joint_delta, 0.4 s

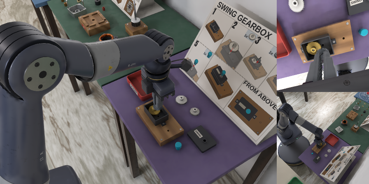R joints -28 32 81 0 67 16, 472 218 931, 0 0 -100, 20 -98 0, 6. Torso joints 430. Camera 296 -266 1564, 15 65 -75, 95 -30 -7

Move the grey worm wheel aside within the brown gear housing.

R500498498500504500494
